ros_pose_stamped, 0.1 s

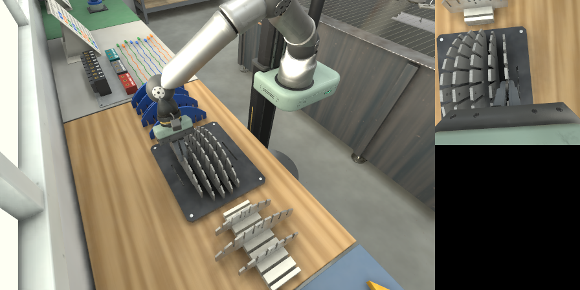R 182 -592 96, 35 0 -94, 0 -100 0, 5. Base. Camera 662 -721 674, -59 32 -74, 49 87 -2
pose: {position: {x: 0.1821, y: -0.5918, z: 0.0965}, orientation: {x: -0.984, y: -0.002, z: -0.176, w: 0.001}}
gripper: {position: 0.0047}
base: {forward: 0.0000, left: 0.0000, turn_left: 0.000}

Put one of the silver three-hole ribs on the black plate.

pose: {position: {x: 0.1813, y: -0.5921, z: 0.0889}, orientation: {x: -0.984, y: -0.006, z: -0.176, w: 0.002}}
gripper: {position: 0.0000}
